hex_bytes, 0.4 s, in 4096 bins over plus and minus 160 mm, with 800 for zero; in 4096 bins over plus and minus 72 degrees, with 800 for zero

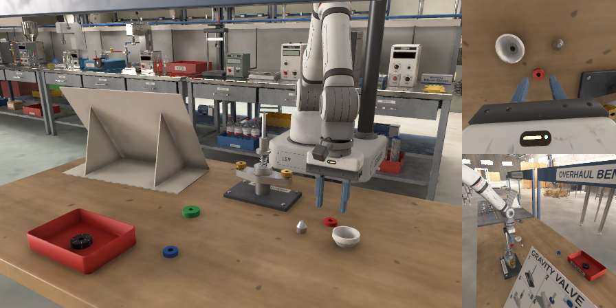R 220 370 760, 0 100 0, -86 0 50, 42. Base. Camera 420, 0 31 95, 100 1 0

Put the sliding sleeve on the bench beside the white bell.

7B98C348C8008008009D5800800800
